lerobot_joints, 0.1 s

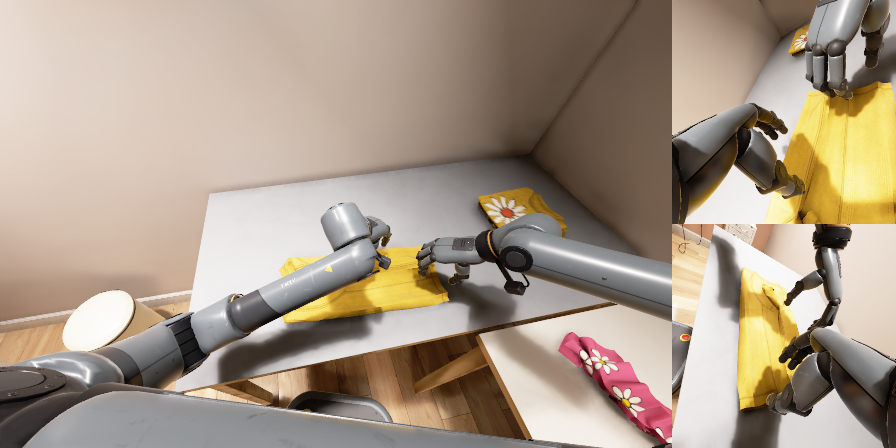R joints 37 87 -62 128 89 -36 -27, 441 -209 854, -1 -3 -100, 35 94 -3, 50, tips 17 14 123, 27 80 125, 6 80 125, -16 80 121. L joints 22 19 -51 114 11 -78 33, 484 -46 863, -1 0 -100, -86 52 1, 73, tips 17 -2 124, 28 -91 125, 6 -93 124, -17 -92 121. Torso joints 661. Base. Camera 126 8 1410, 62 7 -78, 11 -99 0
{"right_j1.pos": 36.5, "right_j2.pos": 87.4, "right_j3.pos": -61.5, "right_j4.pos": 128.5, "right_j5.pos": 89.4, "right_j6.pos": -35.7, "right_j7.pos": -26.8, "right_grip.pos": 52, "right_thumb_x.pos": 17.1, "right_thumb_y.pos": 13.8, "right_thumb_z.pos": 123.5, "right_index_x.pos": 26.6, "right_index_y.pos": 79.9, "right_index_z.pos": 124.6, "right_middle_x.pos": 5.6, "right_middle_y.pos": 80.1, "right_middle_z.pos": 124.6, "right_ring_x.pos": -15.6, "right_ring_y.pos": 80.2, "right_ring_z.pos": 120.9, "left_j1.pos": 22.0, "left_j2.pos": 19.0, "left_j3.pos": -51.0, "left_j4.pos": 113.6, "left_j5.pos": 10.8, "left_j6.pos": -78.2, "left_j7.pos": 33.0, "left_grip.pos": 76, "left_thumb_x.pos": 17.2, "left_thumb_y.pos": -2.3, "left_thumb_z.pos": 123.7, "left_index_x.pos": 27.6, "left_index_y.pos": -91.0, "left_index_z.pos": 124.8, "left_middle_x.pos": 5.6, "left_middle_y.pos": -92.9, "left_middle_z.pos": 124.4, "left_ring_x.pos": -16.6, "left_ring_y.pos": -91.8, "left_ring_z.pos": 121.2, "t1.pos": 661.2, "forward.pos": 0.0, "left.pos": 0.0, "turn_left.pos": 0.0}

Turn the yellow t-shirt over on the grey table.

{"right_j1.pos": 37.3, "right_j2.pos": 86.1, "right_j3.pos": -60.3, "right_j4.pos": 126.3, "right_j5.pos": 98.0, "right_j6.pos": -39.6, "right_j7.pos": -39.5, "right_grip.pos": 51, "right_thumb_x.pos": 16.9, "right_thumb_y.pos": 13.5, "right_thumb_z.pos": 123.5, "right_index_x.pos": 26.6, "right_index_y.pos": 79.7, "right_index_z.pos": 124.6, "right_middle_x.pos": 5.6, "right_middle_y.pos": 80.1, "right_middle_z.pos": 124.5, "right_ring_x.pos": -15.5, "right_ring_y.pos": 80.3, "right_ring_z.pos": 120.9, "left_j1.pos": 25.9, "left_j2.pos": 18.2, "left_j3.pos": -51.1, "left_j4.pos": 110.0, "left_j5.pos": 17.4, "left_j6.pos": -74.8, "left_j7.pos": 26.6, "left_grip.pos": 70, "left_thumb_x.pos": 17.2, "left_thumb_y.pos": -5.3, "left_thumb_z.pos": 123.7, "left_index_x.pos": 27.6, "left_index_y.pos": -88.0, "left_index_z.pos": 124.8, "left_middle_x.pos": 5.6, "left_middle_y.pos": -87.9, "left_middle_z.pos": 124.4, "left_ring_x.pos": -16.7, "left_ring_y.pos": -88.8, "left_ring_z.pos": 121.2, "t1.pos": 661.1, "forward.pos": 0.0, "left.pos": 0.0, "turn_left.pos": 0.0}
